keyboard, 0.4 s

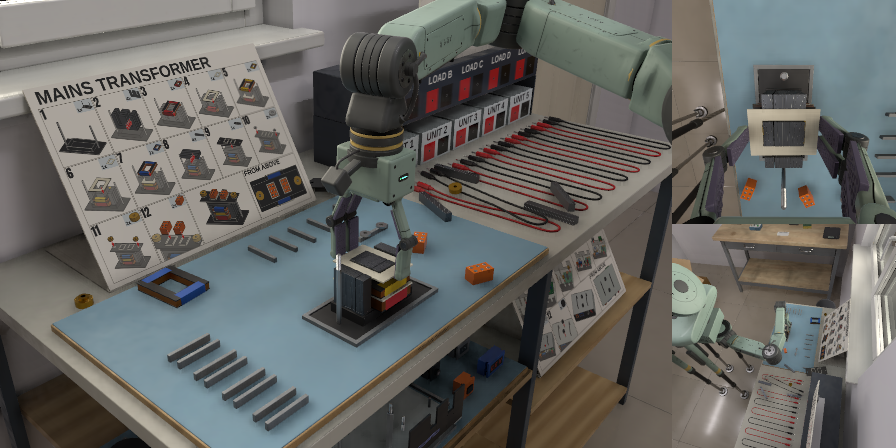R 46 425 772, -1 100 0, -74 0 67, 83. Base. Camera 512, 0 44 90, 100 0 0

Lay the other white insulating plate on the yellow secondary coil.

> f10 s1 x9
